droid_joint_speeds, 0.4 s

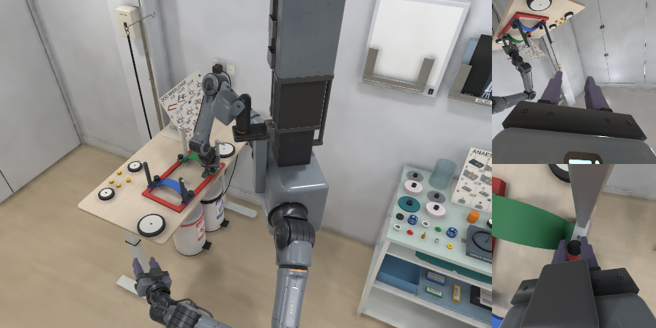R joints -47 127 -6 125 -56 -19 -114, 251 -544 939, -12 -48 -87, -97 23 1, 27. L joints 23 58 -9 113 -49 25 35, 515 200 1220, 37 -92 -16, 85 26 45, 44. Torso joints 480. Base. Camera 284 913 2228, -11 -74 -66, -99 15 -1

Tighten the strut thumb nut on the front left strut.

[-0.21, -0.11, 0.36, -0.61, -0.33, 1.07, 1.12, 0.75, 0.00, 0.00, 0.00, 0.00, 0.00, 0.00, 0.00, 0.53, 0.000, 0.000, 0.000, 0.000]
